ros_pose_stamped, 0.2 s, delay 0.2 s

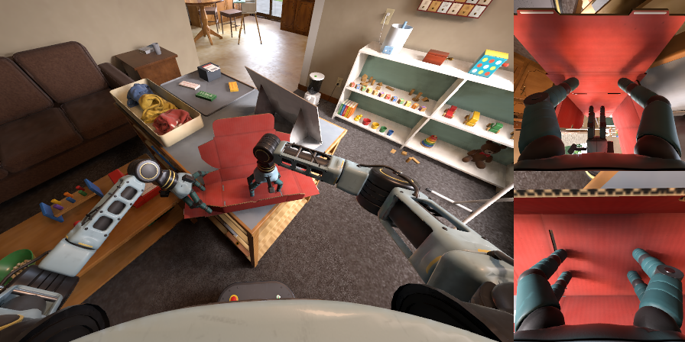R 482 -52 836, 0 0 -100, -15 99 0, 89, tips 18 -52 131, 19 53 131, -19 51 131, -19 -51 131. L 455 172 854, 10 -57 -82, 99 15 1, 52, tips 19 33 131, 19 -36 131, -19 -77 124, -19 83 121. Base. Head -3 53. Camera 126 -2 1416, 61 -3 -80, -5 -100 0
right_pose: {position: {x: 0.4822, y: -0.0515, z: 0.8360}, orientation: {x: -0.074, y: 0.997, z: 0.000, w: 0.002}}
right_gripper: {position: 0.0887}
right_thumb: {thumb_x: 0.0184, thumb_y: -0.0516, thumb_z: 0.1309}
right_index: {index_x: 0.0186, index_y: 0.0533, index_z: 0.1308}
right_middle: {middle_x: -0.0186, middle_y: 0.0511, middle_z: 0.1309}
right_ring: {ring_x: -0.0186, ring_y: -0.0508, ring_z: 0.1305}
left_pose: {position: {x: 0.4552, y: 0.1722, z: 0.8536}, orientation: {x: 0.623, y: 0.720, z: -0.193, w: 0.235}}
left_gripper: {position: 0.0522}
left_thumb: {thumb_x: 0.0187, thumb_y: 0.0327, thumb_z: 0.1312}
left_index: {index_x: 0.0186, index_y: -0.0357, index_z: 0.1311}
left_middle: {middle_x: -0.0186, middle_y: -0.0772, middle_z: 0.1242}
left_ring: {ring_x: -0.0186, ring_y: 0.0828, ring_z: 0.1209}
base: {forward: 0.0000, left: 0.0000, turn_left: 0.000}
head: {pan: -0.051, tilt: 0.919}

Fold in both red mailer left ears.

right_pose: {position: {x: 0.4817, y: -0.0523, z: 0.8312}, orientation: {x: -0.074, y: 0.997, z: -0.002, w: 0.000}}
right_gripper: {position: 0.0732}
right_thumb: {thumb_x: 0.0189, thumb_y: -0.0492, thumb_z: 0.1311}
right_index: {index_x: 0.0186, index_y: 0.0502, index_z: 0.1318}
right_middle: {middle_x: -0.0186, middle_y: 0.0491, middle_z: 0.1315}
right_ring: {ring_x: -0.0186, ring_y: -0.0504, ring_z: 0.1306}
left_pose: {position: {x: 0.4554, y: 0.1711, z: 0.8514}, orientation: {x: 0.624, y: 0.720, z: -0.195, w: 0.231}}
left_gripper: {position: 0.0402}
left_thumb: {thumb_x: 0.0187, thumb_y: 0.0257, thumb_z: 0.1297}
left_index: {index_x: 0.0186, index_y: -0.0284, index_z: 0.1300}
left_middle: {middle_x: -0.0186, middle_y: -0.0668, middle_z: 0.1290}
left_ring: {ring_x: -0.0186, ring_y: 0.0693, ring_z: 0.1276}
